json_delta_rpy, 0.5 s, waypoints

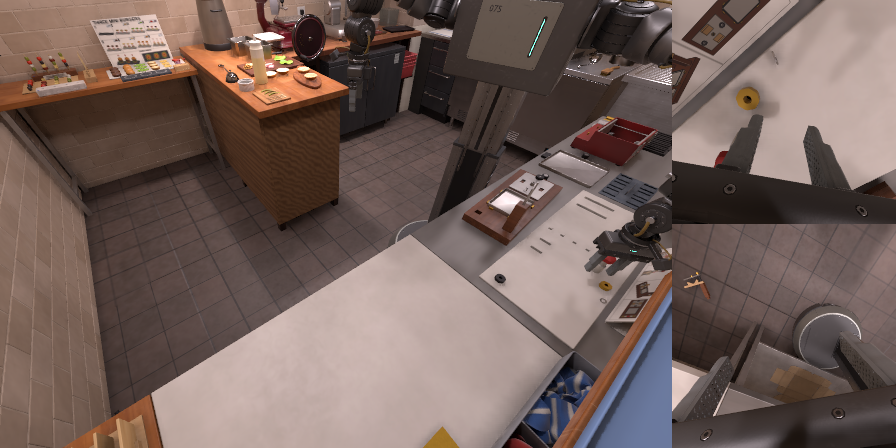R 431 -350 1186, 0 0 -100, -91 -42 0, 110. L 428 513 938, 0 0 -100, 40 -91 0, 44. Base. Camera 1257 226 1580, -55 -44 -71, -63 78 0

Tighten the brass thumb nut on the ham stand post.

{"right": {"position": {"x": 0.1, "y": -0.3, "z": -0.2}}, "left": {"position": {"x": -14.9, "y": 45.3, "z": -31.2}, "rotation": {"roll": 0.2, "pitch": -0.1, "yaw": 9.4}}, "base": {"forward": 0.1, "left": 0.0, "turn_left": 0.0}}
